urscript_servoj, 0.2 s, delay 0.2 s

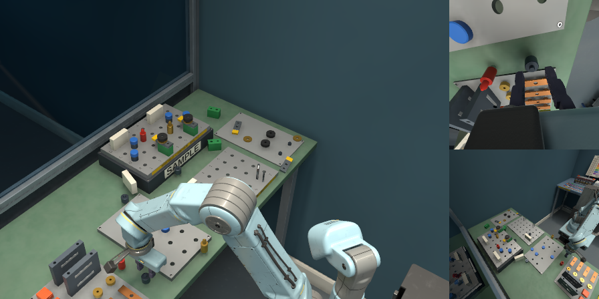R joints -30 24 -19 113 -3 53 78, 492 112 924, 0 0 -100, -100 -4 0, 32. Torso joints 449. Base. Camera -138 662 2070, 42 -63 -66, -81 -59 4
servoj([-0.5210, 0.4127, -0.3395, 1.9699, -0.0558, 0.9196, 1.3652])
rq_move(143)
set_torso([0.449])
set_base([0.000, 0.000, 0.0000])

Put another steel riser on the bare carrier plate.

servoj([-0.5269, 0.4148, -0.3398, 1.9669, -0.0602, 0.9202, 1.3722])
set_base([0.000, 0.000, 0.0002])
